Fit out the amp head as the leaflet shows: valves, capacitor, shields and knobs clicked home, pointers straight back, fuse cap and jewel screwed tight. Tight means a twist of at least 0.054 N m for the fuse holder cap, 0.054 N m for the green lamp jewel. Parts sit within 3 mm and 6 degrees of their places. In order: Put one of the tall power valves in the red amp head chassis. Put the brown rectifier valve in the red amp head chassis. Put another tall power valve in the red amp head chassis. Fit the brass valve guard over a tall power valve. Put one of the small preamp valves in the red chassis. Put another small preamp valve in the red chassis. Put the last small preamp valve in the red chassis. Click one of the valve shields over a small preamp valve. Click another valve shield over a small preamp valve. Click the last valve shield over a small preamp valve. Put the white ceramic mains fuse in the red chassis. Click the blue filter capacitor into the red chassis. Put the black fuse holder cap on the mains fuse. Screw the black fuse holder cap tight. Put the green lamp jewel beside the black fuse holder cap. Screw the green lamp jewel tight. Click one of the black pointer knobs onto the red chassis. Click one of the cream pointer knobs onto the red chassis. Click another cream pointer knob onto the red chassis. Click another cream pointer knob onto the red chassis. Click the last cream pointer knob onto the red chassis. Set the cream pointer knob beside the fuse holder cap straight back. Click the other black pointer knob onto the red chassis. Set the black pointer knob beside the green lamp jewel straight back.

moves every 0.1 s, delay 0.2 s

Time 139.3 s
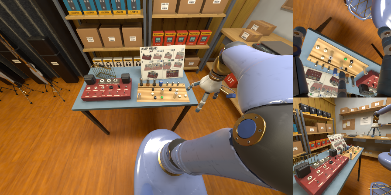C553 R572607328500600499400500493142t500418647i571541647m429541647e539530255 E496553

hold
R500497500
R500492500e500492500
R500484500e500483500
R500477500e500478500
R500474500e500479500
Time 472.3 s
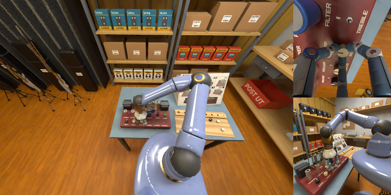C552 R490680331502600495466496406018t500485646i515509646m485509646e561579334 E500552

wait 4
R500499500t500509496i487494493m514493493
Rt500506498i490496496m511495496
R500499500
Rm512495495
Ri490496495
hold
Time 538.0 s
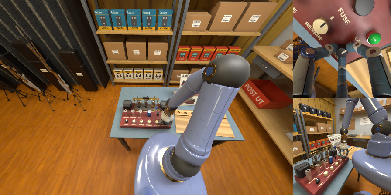C552 R535681329498600501591501541018t500482646i515508646m486508646e551542302 E500552

R500497500t500510496m507493497
Rt500511495i491492495
Ri491492495m507493496
hold
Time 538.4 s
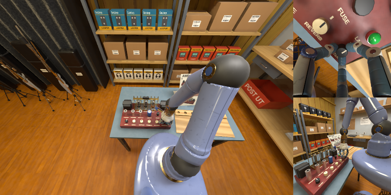C552 R535681329498600501591501541018t500482646i515508646m486508646e551542302 E500552

hold
Rt500509496i494494496m504495497
hold
hold
Rt500510496
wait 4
R500499500
hold
hold
Rt500505498i497496499m503497499
Rt500500499i499500500m501500500
Rt500499500i501500500m499500500
R500499500t500499500i501501500m498501500
R499496499t500498500i502501500m498501500
R500492499t500498500i503501500m497501500
R500484499500495500500t500497500m497501500
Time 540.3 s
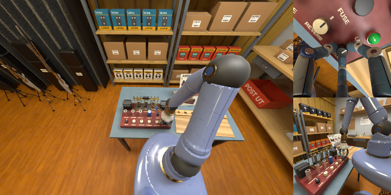C552 R535680329498600501591501541022t500480647i517510646m484509646e551542302 E500552

R500478500500489500500t500497500i502501500m497501500
R500478500499478500500m498501500
R500483501499469499500i501501500m498501500
R500495501499470499500
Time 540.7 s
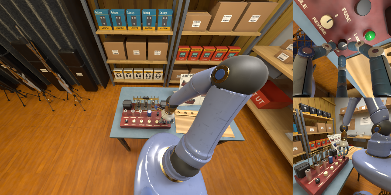C552 R535673329498600501586501552029t500477647i520511646m481511647e552539295 E500552

R499505501499476499500m499501500e510506509
R499506501500486500500
hold
hold
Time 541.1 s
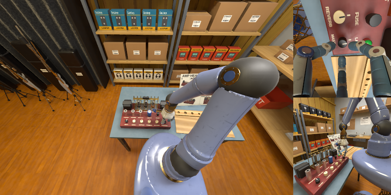C552 R535671329500600499559501581031t500476647i520511646m480512647e555538293 E500552

R500510499
R501519500499500499500
R500519500
R500514500
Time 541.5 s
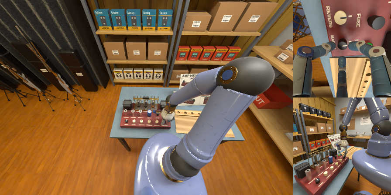C552 R535674329499600500558501582031t500476647i520512646m479512647e556540295 E500552

R500507500
R500502500
R500500500
hold
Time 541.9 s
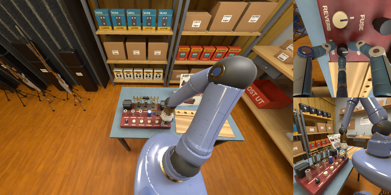C552 R535680329500600499557501582031t500476647i520512646m479512647e555543302 E500552

Rt500503500i498499500m502499500
R500500500t500505500i496498500m504498500
Rt500505500m504498500
Rt500505500i496498500m504497500
Rt500505500i496498500m504497500
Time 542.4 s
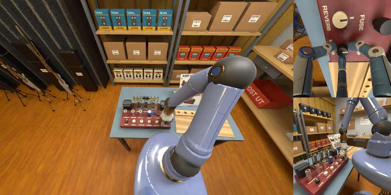C552 R535680329500600499557501582027t500479647i519511646m481511647e555543302 E500552

Rt500500499i500500499m504497500
Rt500504498i495497498m505498498
Rt500510495i488493493m511494493
Rt500512495i485492493m513493492
Ri486492493
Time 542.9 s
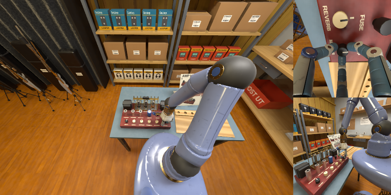C552 R535680329500600499557501582019t500483646i516509646m485509647e555543302 E500552

hold
hold
R500500500
hold
R500500500
hold
R500500500
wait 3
R500501500500498500500
R500501500500495500500
R500501500500492500500t500511495i486492493m513493493
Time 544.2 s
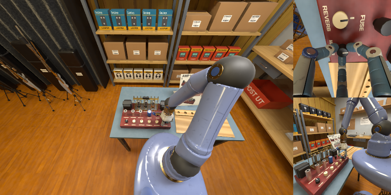C552 R535680329500600499557501582018t500484646i516509646m485508646e555543303 E500552

R500501500500491500500t500512494i485490491m515492492
R500501500500491500500t500514493i483489490m517492490
R500501500500491500500i483488490m518492490
R500500500500491500500
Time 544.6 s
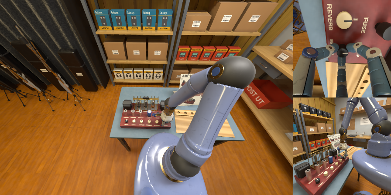C552 R535680329500600499548501588017t500484646i515510646m485507646e555543303 E500552

R500500500500491500500i484487490m519493490
R500501500500491500500
R500501500500491500500
R500501500500491500500
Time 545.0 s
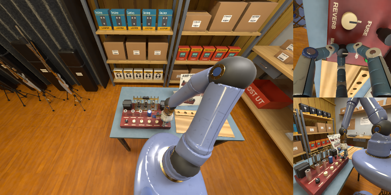C552 R535680329500600499536501593017t500484646i514510646m485507646e556544303 E500552

R500501500500491500500m520494490
R501500500500490500500
R501500500500490500500
R500501500500491500500i485486490m520495490
